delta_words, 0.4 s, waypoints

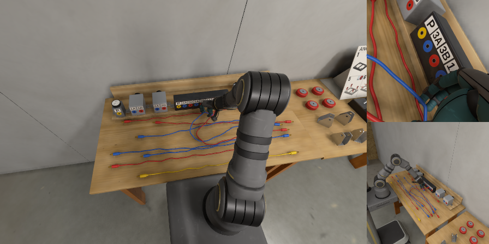R 119 662 521, 3 100 5, -65 -2 76, 22, tips 13 22 104, 20 57 105, 5 57 106. Base. Head -9 55. Camera 1554, 0 82 58, 100 0 0

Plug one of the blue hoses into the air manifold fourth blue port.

R left 27 down 7 near 13 open 1t500500500i499500500m500500499 B501500500 E500500
